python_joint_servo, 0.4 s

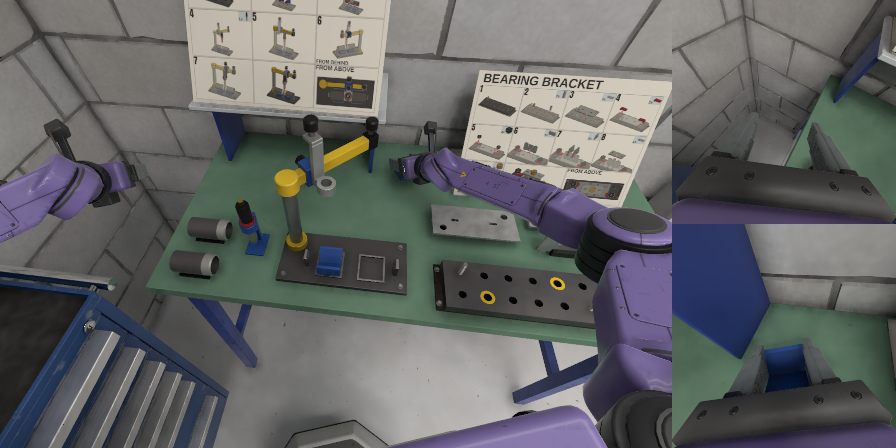R joints 73 46 85 67 40 23 42, 753 -323 42, 81 10 -57, 12 -99 0, 50. L joints 107 59 62 99 34 51 55, 680 323 179, 78 6 -62, 8 -100 0, 70. Torso joints 754. Base. Head -11 52. Camera 125 -15 642, 60 -12 -79, -19 -98 0
right.servo_j([1.276, 0.800, 1.480, 1.165, 0.694, 0.403, 0.728])
right.gripper.move(0.050)
left.servo_j([1.866, 1.035, 1.089, 1.726, 0.600, 0.887, 0.957])
left.gripper.move(0.070)
torso.move(0.754)
base.move(0.000, 0.000, 0.000)
head.move(-0.191, 0.916)

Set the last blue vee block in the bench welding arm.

right.servo_j([1.304, 0.820, 1.473, 1.200, 0.706, 0.427, 0.713])
right.gripper.move(0.040)
left.servo_j([1.867, 1.038, 1.089, 1.730, 0.598, 0.888, 0.958])
